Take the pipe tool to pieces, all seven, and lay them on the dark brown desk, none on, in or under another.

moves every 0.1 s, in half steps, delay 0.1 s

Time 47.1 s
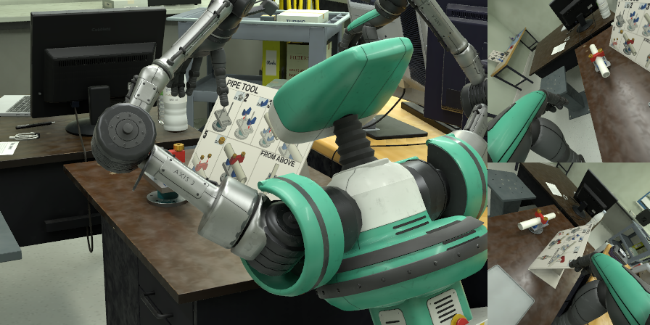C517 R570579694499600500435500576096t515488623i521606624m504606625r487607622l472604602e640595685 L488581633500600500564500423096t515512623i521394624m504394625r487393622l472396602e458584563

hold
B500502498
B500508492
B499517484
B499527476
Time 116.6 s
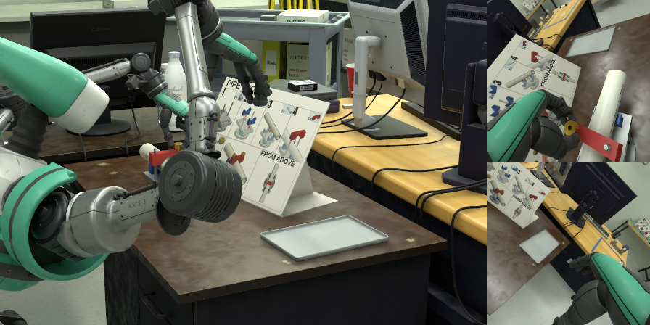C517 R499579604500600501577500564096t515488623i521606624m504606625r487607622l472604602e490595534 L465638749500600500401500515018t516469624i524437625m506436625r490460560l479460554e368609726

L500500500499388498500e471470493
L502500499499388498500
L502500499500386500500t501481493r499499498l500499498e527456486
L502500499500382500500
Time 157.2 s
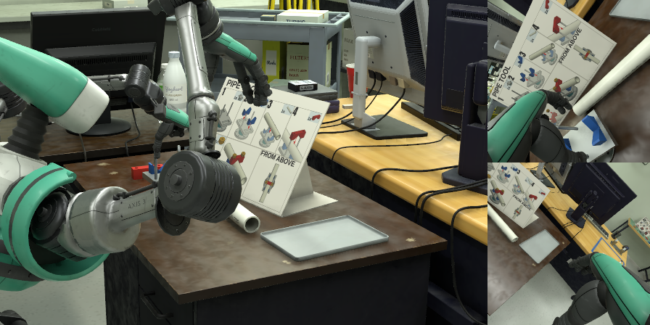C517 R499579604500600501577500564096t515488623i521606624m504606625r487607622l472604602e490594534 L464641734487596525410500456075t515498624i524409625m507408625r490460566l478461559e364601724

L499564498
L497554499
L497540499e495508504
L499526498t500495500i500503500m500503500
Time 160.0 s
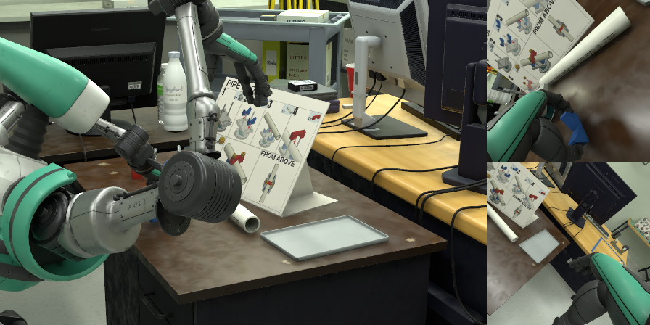C517 R499579604500600500577500564096t515488623i521606624m504606625r487607622l472604602e490595534 L456667705480596519432501427051t515486624i524420625m507420625r490458557l479459552e377603723

hold
hold
hold
Lt502483498i499508499m500509499r500499500
Lt501494500i500503500m500503500r500499500
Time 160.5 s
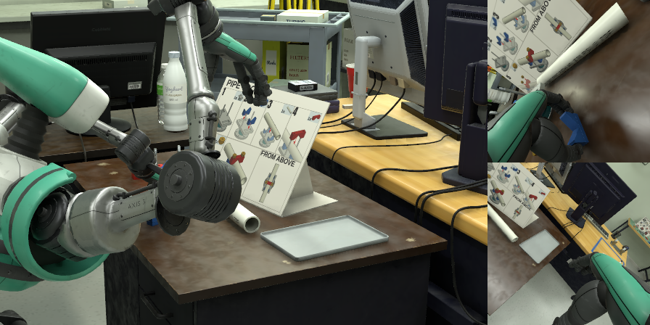C517 R499579604500600501577500564096t515488623i521606624m504606625r487607622l472604602e490594534 L456668705480596519432500426051t514485624i524420625m507420625r490458556l478459551e378604723

Lt500501500i500499500m500499500r500501500
L499500498t500501500i500499500r500501500
L499492498t500502500i500498500m500498500
L499478498t500502500i500498500m500498500
L496450502497502499500t500506500i500495500m500494500r500500501l500501501
L497426508496504495500t501510500i500491500m500491500r500502503l501502503
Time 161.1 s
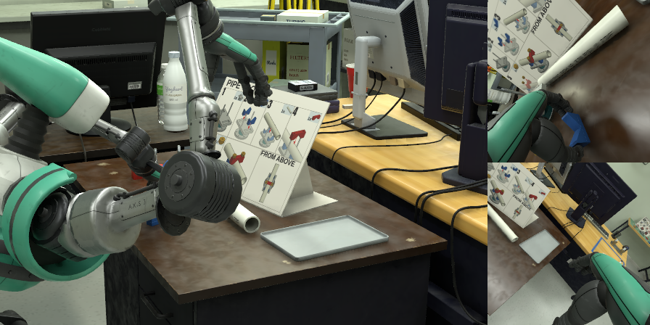C517 R499579604500600500577500564096t515488623i521606624m504606625r487607622l472604602e490594534 L456664705480596519432500427059t514490624i524416625m507416625r490458556l478459551e377603723

L496406521493510494500r500501506l500502505e452474499
L497400538492514492500t501505500e441476500
L495404559492516492500r500500503l500500502
L493414573491516491500r500500502l500499503
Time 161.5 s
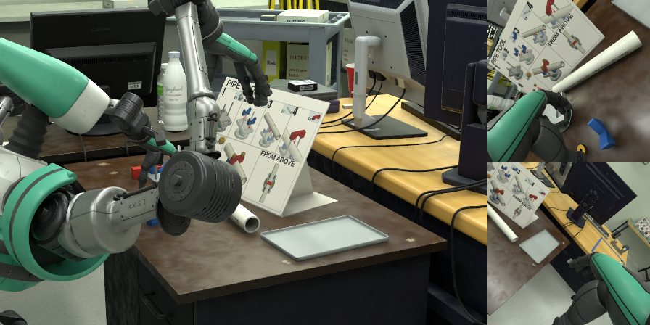C517 R499579604500600501577500564096t515488623i521606624m504606625r487607622l472604602e490594534 L456647710485598516427500432074t515498624i524409626m507409625r490459562l478461556e369599723

L494428586490516491500r500500502
L495436592490516493500r500500502
L495448598490516493500r500500502l501500501
L492458602490516493500r500500502
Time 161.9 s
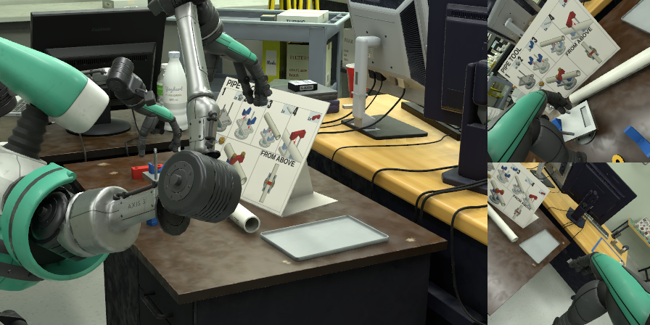C517 R499579604500600500577500564096t515488623i521606624m504606625r487607622l472604602e490594534 L455633727492599511420500440075t515498624i524409625m507408625r490459564l478460558e357601724

L491472609490516493500e472514501
L491486609490516493500l500501501
L493510597490514493500
L492532580493512494500
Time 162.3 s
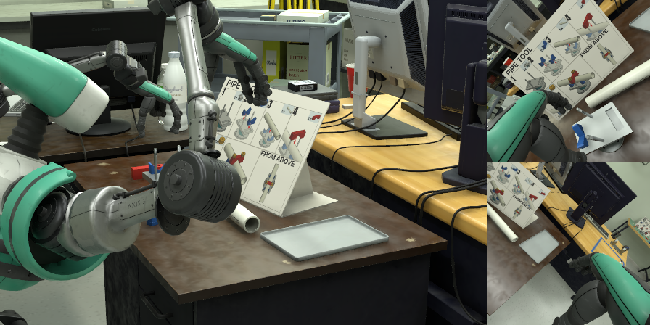C517 R499579604500600501577500564096t515488623i521606624m504606625r487607622l472604602e490594534 L453628748497600504414499450075t515498624i524409625m507408625r490460566l479461559e353604725

L495540553496510495500
L496534526497508497500
L499520507
L498508501499500498500
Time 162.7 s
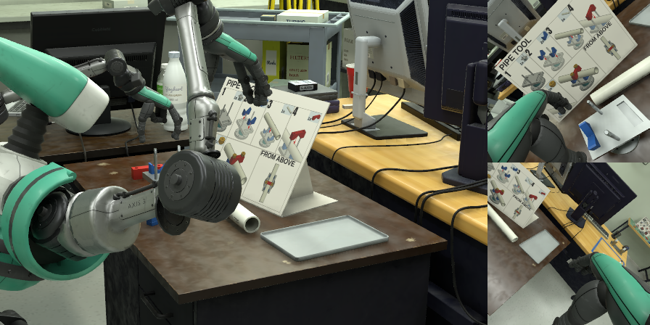C517 R499579604500600500577500564096t515488623i521606624m504606625r487607622l472604602e490594534 L452636757500600500410500456075t515498624i524409625m507408625r490459566l478461559e352608726

hold
hold
hold
L502520504
L505542507
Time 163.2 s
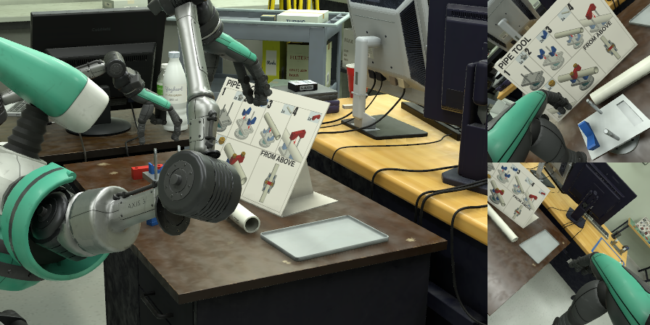C517 R499579604500600501577500564096t515488623i521606624m504606625r487607622l472604602e490594534 L452636757500600500410500455075t515498624i524409625m507408625r490459566l478461559e351609726

L503560507
L502562504500498500500e492512501
L499558503
L500546500
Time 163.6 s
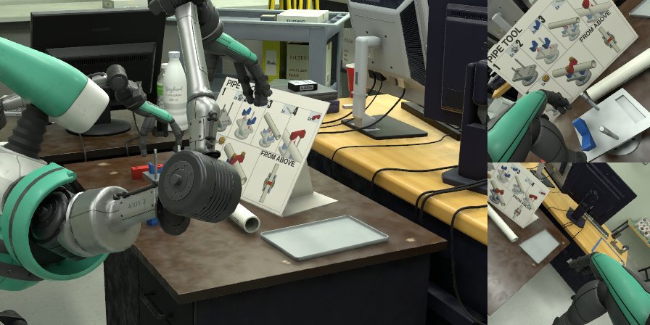C517 R499579604500600500577500564096t515488623i521606624m504606625r487607622l472604602e490594534 L453646758500600500411500455075t515498624i524409625m507408625r490459566l478461559e350612726

L499534498
L499520498t500497500i500502500m500503500
L497510499t500495500i500505500m500505500
Lt500493500i500507500m500507500
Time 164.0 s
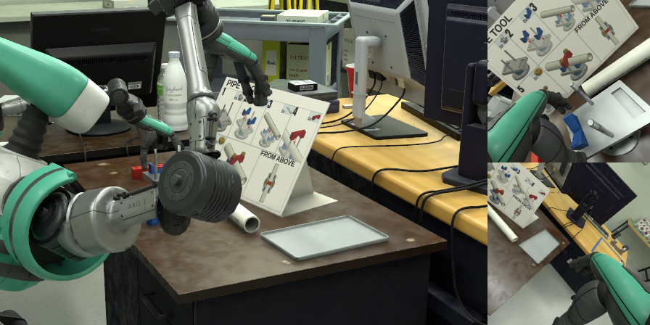C517 R499579604500600501577500564096t515488623i521606624m504606625r487607622l472604602e490594534 L453654758500600500411500455074t515498624i524409625m507409625r490459566l478461559e349614726

Lt500489500i500511500m500511500
Lt500497500i500501500m500502500
Lt500490500i499504500m499505500r500500498l501500498
Lt501483498i499507499m499507498r500500497l501500497
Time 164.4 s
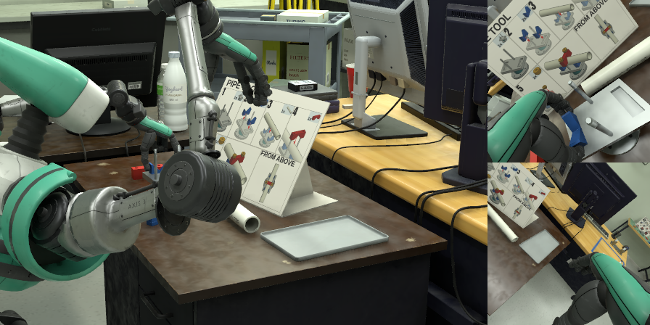C517 R499579604500600500577500564096t515488623i521606624m504606625r487607622l472604602e490594534 L453654758500600500411500455056t515489624i524418626m507419625r490459566l478461559e349614726

Lt501478497i499511499m499510498
Lr500500497l501500497
Lt501478496i499511499m500511498r500500497
L500494500l501499498
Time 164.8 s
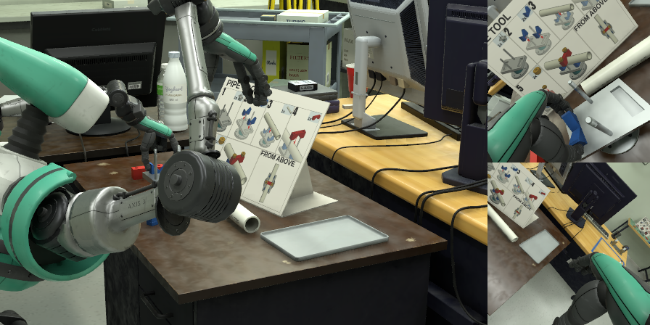C517 R499579604500600500577500564096t515488623i521606624m504606625r487607622l472604602e490594534 L452654758500600500411500455051t515486624i523420625m506420625r490460562l479461556e349614726

L500484500r500500497l500500498
L500472504500504500500t501478496l500500498
L502462514500508500500
L505462537500514500500r499499498l500499498
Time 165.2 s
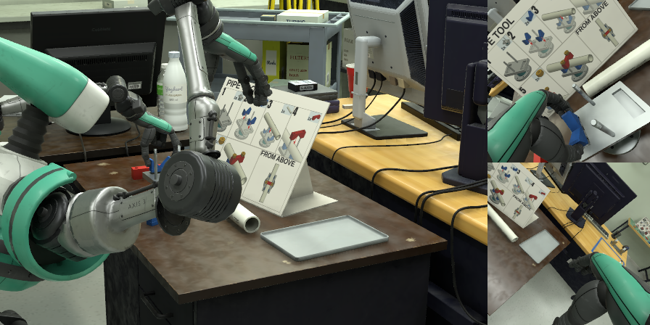C517 R499579604500600501577500564096t515488623i521606624m504606625r487607622l472604602e490594534 L453651759500600500410500456051t515486624i523420625m506420625r491460559l479461553e349613726

L511468565500520500500
L514492581500526500500
L514526581500530500500r500499499l500499499
L510558568502530499500
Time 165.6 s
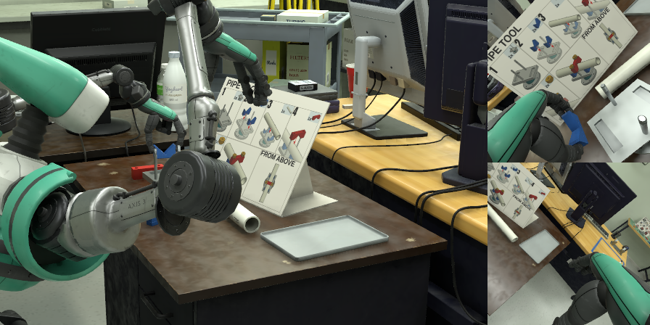C517 R499579604500600501577500564096t515488623i521606624m504606625r487607622l472604602e490594534 L455647772500600499405500470051t515486624i523420625m506420625r490459557l479460552e357612727

L507578550502526499500e545524502
L502576530502522499500r500499499l500499499
L499562513502518499500
L497546503502512499500
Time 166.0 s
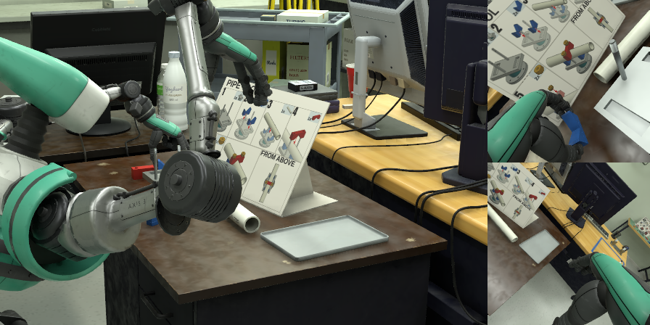C517 R499579604500600501577500564096t515488623i521606624m504606625r487607622l472604602e490594534 L456662781500600500401500489051t515486624i523420625m506420625r490458556l478458551e368619728

L498532501
L500518500
hold
L499500498
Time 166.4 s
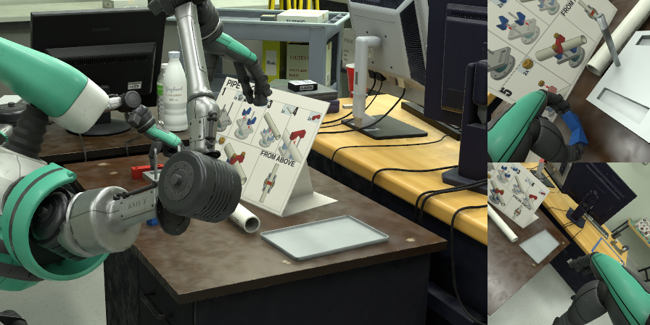C517 R499579604500600500577500564096t515488623i521606624m504606625r487607622l472604602e490594534 L456667781500600500400500491051t515486624i523420625m506420625r490458556l478458550e368621728

hold
hold
L500500500t501483497i500508499m500508498r500499500
L500502500t500494500i500503500m500503500r500499500
Lt500501500i500499500m500499500r500501500
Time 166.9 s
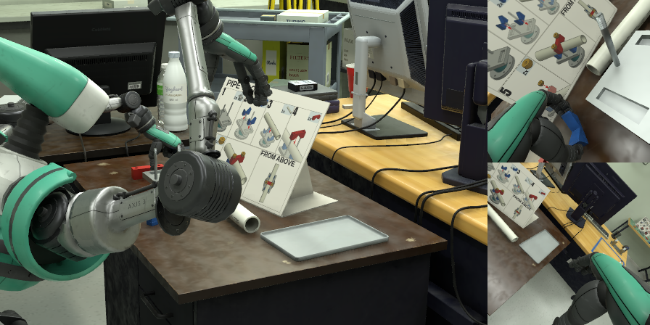C517 R499579604500600500577500564096t515488623i521606624m504606625r487607622l472604602e490594534 L456667781500600500400500491051t515486624i524420625m506420625r490457556l478458550e367621728

L497498499500498500500t500501500i500498500m500499500r500501500
L497490499t500501500i500498500m500498500
L499478498t500502500i500498500m500498500
L502452499t500506500i500495500m500494500r500500501l500501501
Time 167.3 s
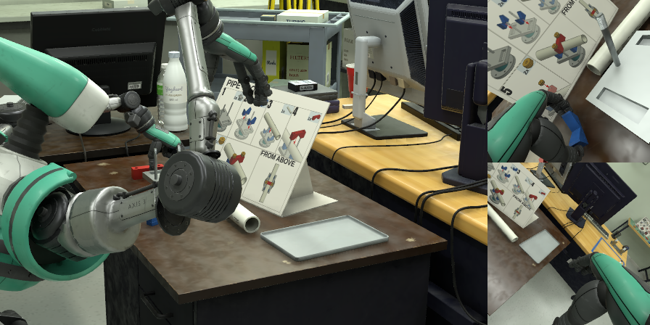C517 R499579604500600500577500564096t515488623i521606624m504606625r487607622l472604602e490594534 L455666781500600500401500490056t515489624i524418625m506418625r490458556l478458550e367620728

L501426497t500510500i500491500m500490500r500502503l500501503
L498406496t500508500m500492500r500501506l501503504
L496398491t500501500i500498500m500499500r500501504l501502506e507456495
L494392485t500503500i500497500m500497500r500500503l500501503
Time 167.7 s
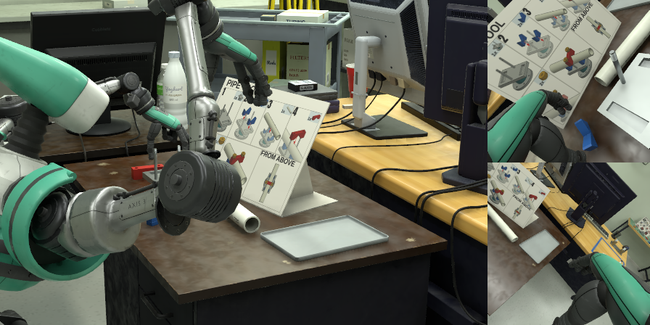C517 R499579604500600500577500564096t515488623i521606624m504606625r487607622l472604602e490594534 L455649780500600500401500490073t515497625i524410625m506409625r490459561l479461555e368614727

L489388481t500503500i500497500r500500502l500500502
L482394475t500508500i500492500m500492500r500500502l500500502
L479400472t500503500i500497500m500498500r500500502
L477424473t501505500i500495500m500495500r500500502
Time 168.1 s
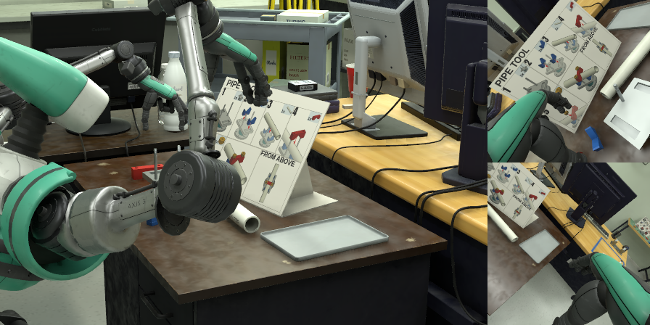C517 R499579604500600500577500564096t515488623i521606624m504606625r487607622l472604602e490594534 L452628775500600501401500490084t514502625i524404626m506404625r490460563l478461558e367607726

L481448476i500497500r500500502l501500502
L487476486r500500502
Lt500501500
Lm500499500
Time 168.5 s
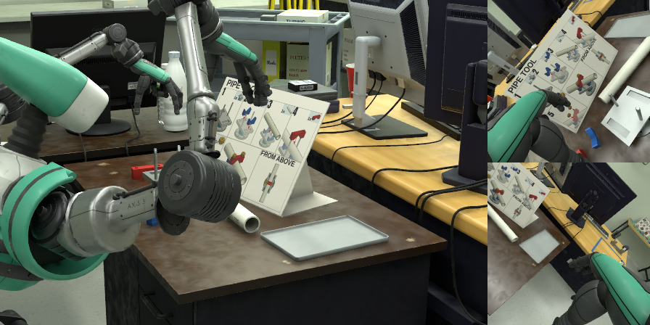C517 R499579604500600501577500564096t515488623i521606624m504606625r487607622l472604602e490594534 L450621772500600501401500490089t515505625i524401626m506401625r490460565l479461559e364605725

hold
hold
hold
hold
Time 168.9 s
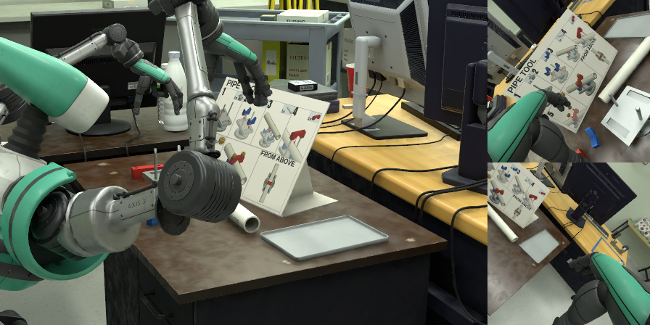C517 R499579604500600501577500564096t515488623i521606624m504606625r487607622l472604602e490594534 L450621772500600500401500490090t515505625i524401626m506401625r490460566l479461560e365605725

hold
hold
hold
hold
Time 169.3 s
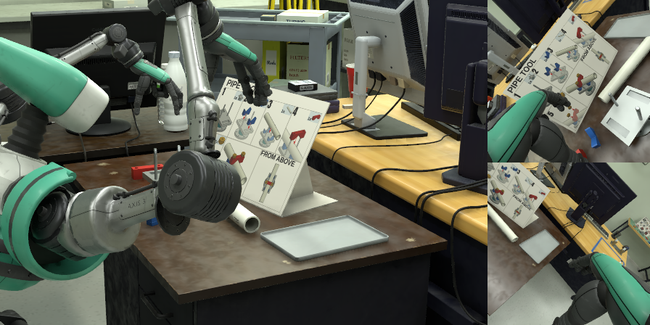C517 R499579604500600500577500564096t515488623i521606624m504606625r487607622l472604602e490594534 L450621772500600500401500490090t515505625i524401626m506401625r490460566l479461560e365605725

done
